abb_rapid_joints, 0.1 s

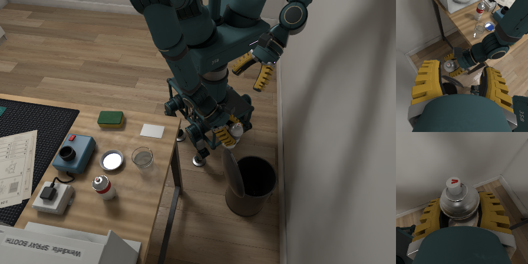R joints 33 40 -1 132 130 40 -21, 487 -271 871, 71 34 -62, 48 -87 7, 47. L joints -38 40 -3 109 60 25 73, 448 -221 1072, 3 -72 -69, -100 -4 -1, 63. Torso joints 130. Camera 805 -652 1585, -46 33 -82, 58 81 0
T_ROB_R: MoveAbsJ [33.4,39.9,-0.6,131.7,130.4,40.2,-21.3], vmax, fine, tool0;
T_ROB_R: g_MoveTo 47.0;
T_ROB_L: MoveAbsJ [-37.5,39.8,-2.8,109.1,60.2,25.3,73.3], vmax, fine, tool0;
T_ROB_L: g_MoveTo 63.5;
Set_torso [130.1];

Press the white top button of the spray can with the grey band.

T_ROB_R: MoveAbsJ [26.2,45.3,-2.0,129.7,136.5,37.6,-26.7], vmax, fine, tool0;
T_ROB_R: g_MoveTo 37.3;
T_ROB_L: MoveAbsJ [-32.6,33.6,-3.5,115.0,58.7,28.9,69.7], vmax, fine, tool0;
T_ROB_L: g_MoveTo 84.9;
